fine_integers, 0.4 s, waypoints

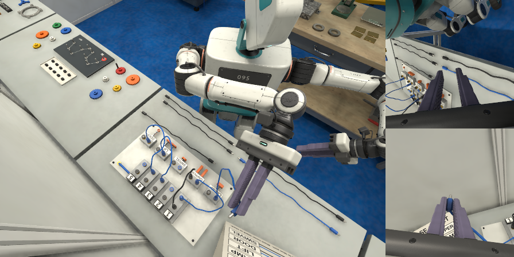R 655 -2 1297, 84 -29 -46, -52 -68 -52, 14. L 345 290 1029, -14 -64 -76, 20 73 -65, 28. Base. Camera 737 -93 1767, -48 -9 -87, -19 98 0
65538,-245,129743,-22726,11834,-15391,1447,34491,29038,102896,-3676,-28659,10740,2750,0,0,0

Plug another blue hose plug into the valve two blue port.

66126,-10340,132332,-20388,16660,-13810,19,34491,29027,102904,-3676,-28659,10736,2750,-6,-5,-3
